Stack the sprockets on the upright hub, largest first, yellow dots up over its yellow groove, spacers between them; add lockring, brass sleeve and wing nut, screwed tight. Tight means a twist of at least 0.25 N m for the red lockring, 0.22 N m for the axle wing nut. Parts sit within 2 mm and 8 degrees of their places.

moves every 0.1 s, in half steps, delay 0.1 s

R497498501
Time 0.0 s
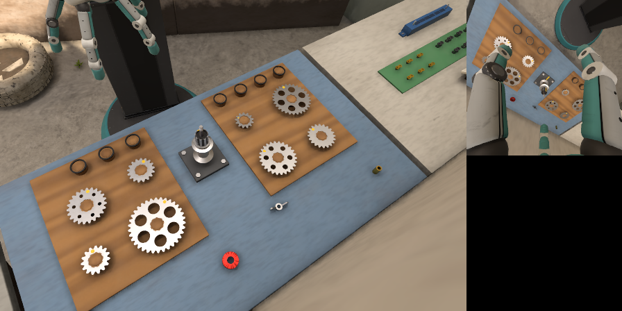C562 R444600364500600500595500533158t500410647i585472647m553573647r447573647l415472647e417499454

B504500500
B514501500
B526502500
B534503501
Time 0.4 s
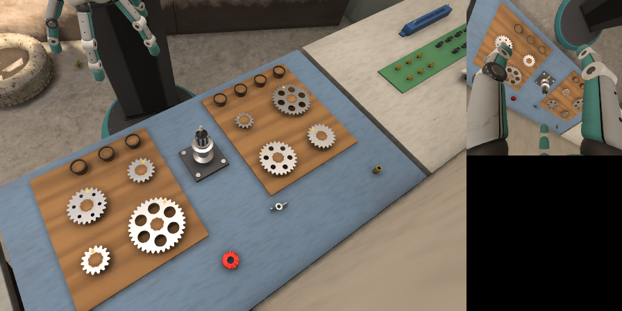C562 R445599361500600500595500533158t500410647i585472647m553573647r447573647l415472647e418499452

B536503501
B532502500
B521501500
hold
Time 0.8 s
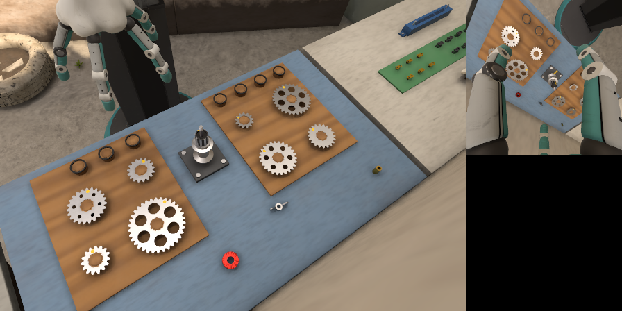C562 R451600346500600500595500533158t500410647i585472647m553573647r447573647l415472647e424499439

hold
hold
hold
hold
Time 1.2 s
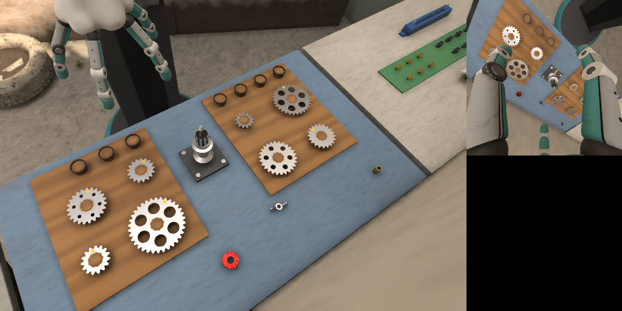C562 R451599348500600500594500533158t500410647i585472647m553573647r447573647l415472647e424499438

hold
hold
hold
R497508497500510500500
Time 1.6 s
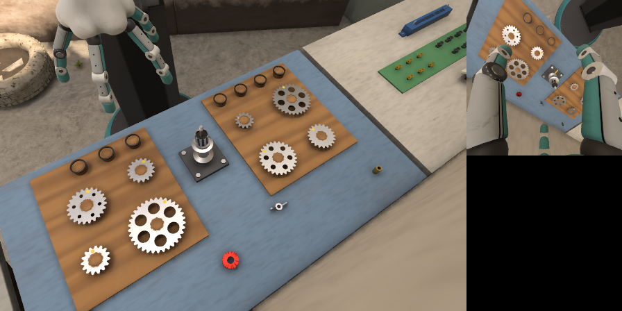C562 R451600347500600500594500533158t500410647i585472647m553573647r447573647l415472647e425499437

R498522487500520500500
R501546473498530499500
R503566461498536499500
R504582453500544500500
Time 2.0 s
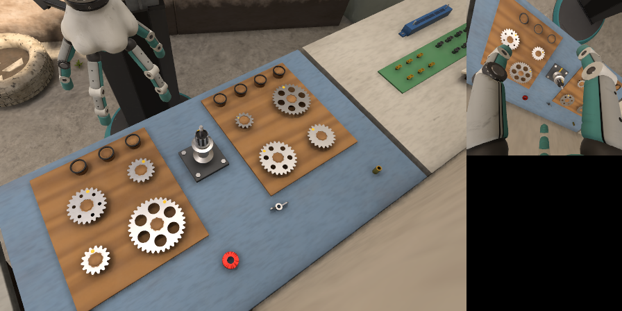C562 R452607342500600500599500517158t500410647i586472647m553573647r447573647l415472647e426500433

R505588449500548500500
R504592446498550499500
R504590446498554499500
R503590448498556499500
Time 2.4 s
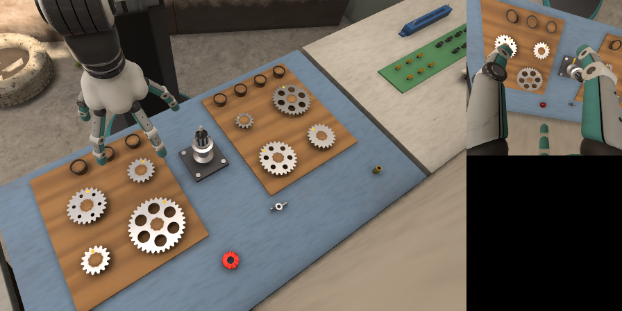C562 R453626331500600500598501481158t500410647i586472647m553573647r447573647l415472647e430507416

R506592447498556499500
R506592447498556499500
R506592447498556499500
R504590446498554499500
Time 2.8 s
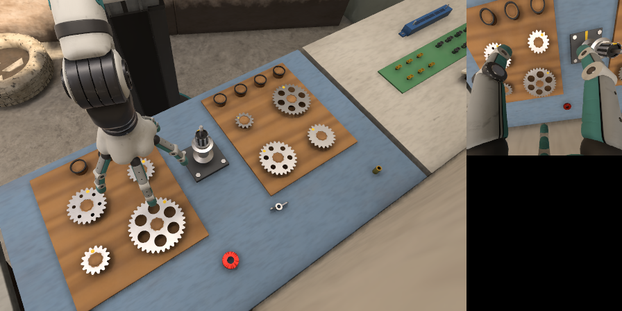C562 R455646319500600501582501442158t500410647i586472647m553573647r447573647l415472647e434520399

R504590446498550499500
R503592448498546499500
R505592451498542499500
R505586457498538499500
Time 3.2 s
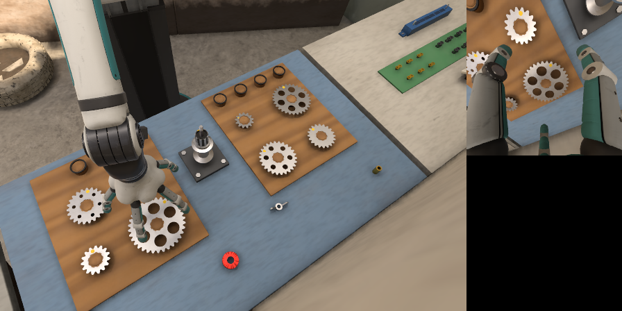C562 R456667308500600501556501417158t500410647i586472647m553573647r447573647l415472647e437536385

R504576465498530499500
R501556479496518499500
R499534491
R499514497498500499500
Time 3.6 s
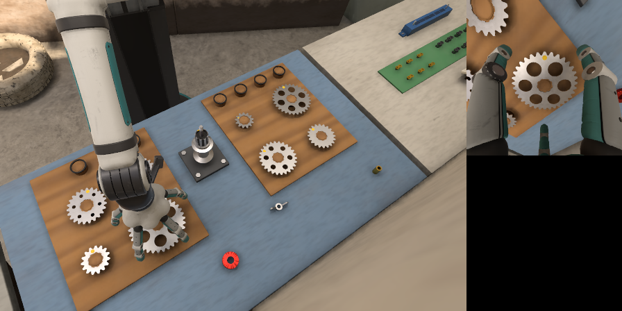C562 R457681301500600500539500408158t500410647i586472647m553573647r447573647l415472647e438552377

R499504502
hold
hold
hold
hold
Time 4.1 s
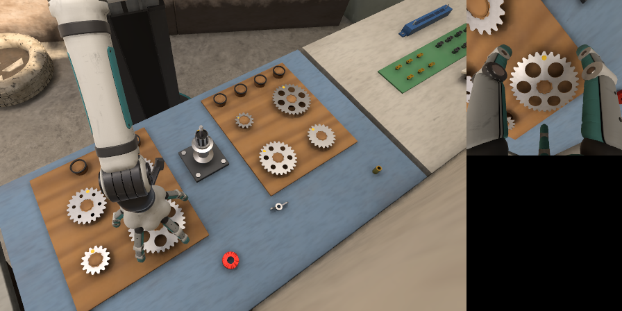C562 R457683301500600500540500408158t500410647i586472647m553573647r447573647l415472647e438553376

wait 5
R497496501
R497496503
hold
hold
hold
R498518499t500503500i497501500m498497500r502497500l503501500
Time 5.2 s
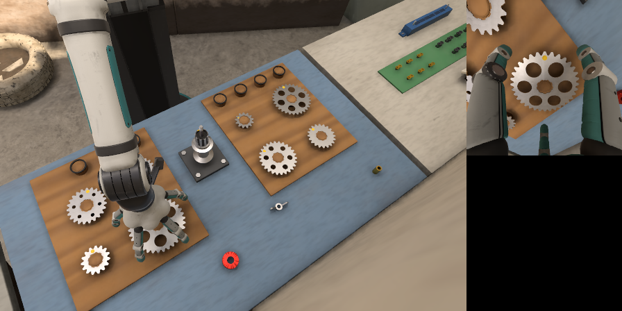C562 R457682301500600500540500408158t500410647i586472647m553573647r447573647l415472647e438553377

R501534498t500507500i493502500m496494500r504494500l507502500
R501536498t500510500i491503500m494492500r506492500l509503500
R500526500t500510500i490503500m494492500r506492500l510503500
R497514501t500500501i498501501m498498501r502498501l502501501
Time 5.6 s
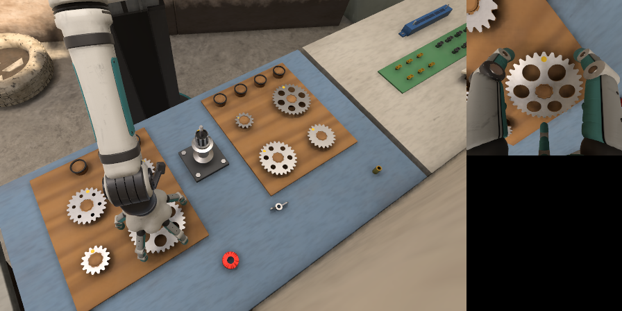C562 R457688301500600500540500408149t500417647i579474647m549567647r451567647l421474647e439558375

Rt500501501i495502501m497496501r503496501l505502501
Rt500502501i495502501m497496501r503495501l505502501
Rt500504500
Rt500503500i495502501m498497501r503496501l504501501
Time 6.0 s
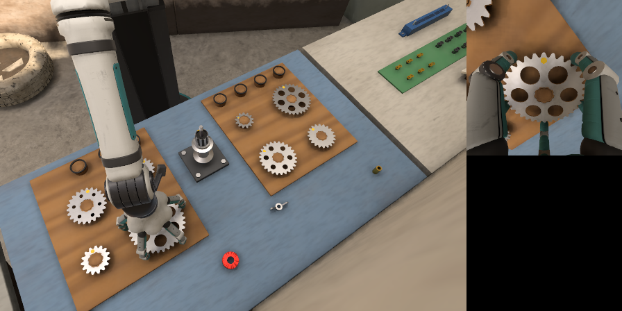C562 R457690301500600500540500408138t500421648i574476648m545561648r455562648l428477648e439559374

hold
hold
Rm498497500
Ri495501501
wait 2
R499484502
R499470502l503502500
R502448507500496500500
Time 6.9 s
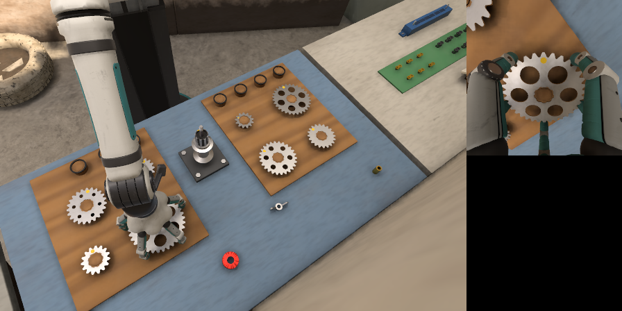C562 R457689301500600500540500408137t500422648i573476648m544561648r455562648l428476648e439558375

R507432517500492500500
R517418536500486500500
R526416554502478501500
R533416563502472501500l504501501
